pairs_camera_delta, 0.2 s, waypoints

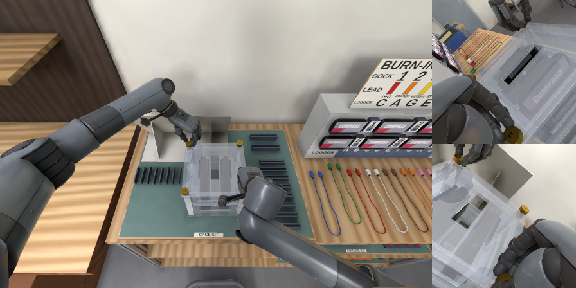R 86 146 635, -1 62 79, 3 -79 62, 10, tips 17 35 123, 24 56 123, 6 66 125, -13 57 121. L -101 -10 756, 0 61 79, -97 -18 14, 9, tips 12 -32 123, 25 -63 125, 6 -52 122, -13 -53 121. Base. Head -1 52. Camera 816, 0 -62 -78

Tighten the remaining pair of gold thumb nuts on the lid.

R: position x=+5 y=+0 z=+1 rotation rx=+0.0 ry=-0.6 rz=-1.3 grip=-10 thumb thumb_x=-1 thumb_y=+5 thumb_z=-1 index index_x=+0 index_y=+0 index_z=+0 middle middle_x=+0 middle_y=-4 middle_z=-1 ring ring_x=+0 ring_y=+2 ring_z=+0 | L: position x=+2 y=+3 z=-2 rotation rx=-0.7 ry=-0.5 rz=-0.1 grip=-8 thumb thumb_x=+1 thumb_y=-5 thumb_z=-1 index index_x=-1 index_y=+4 index_z=-1 middle middle_x=+0 middle_y=+0 middle_z=+0 ring ring_x=+0 ring_y=+1 ring_z=+0 | head pan=+0.4 tilt=-0.2
